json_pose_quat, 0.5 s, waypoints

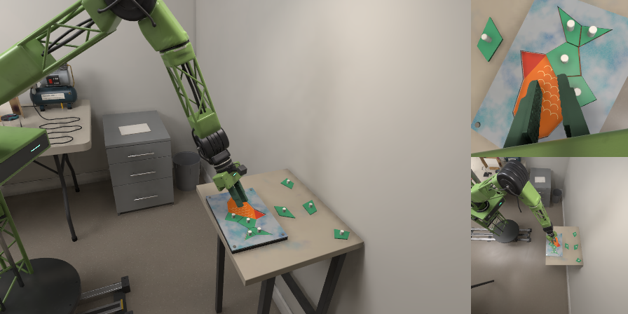R 957 15 57, 49 -24 -84, -45 -90 0, 22. Base. Camera 932 -793 695, -1 87 -49, 100 5 6
{"arm": {"position": [0.957, 0.015, 0.057], "rotation": [0.064, 0.933, -0.220, 0.279], "gripper": 0.022}, "base": [0.000, 0.000, 0.000]}

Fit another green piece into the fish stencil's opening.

{"arm": {"position": [1.031, 0.104, 0.058], "rotation": [-0.032, 0.968, 0.045, 0.244]}}
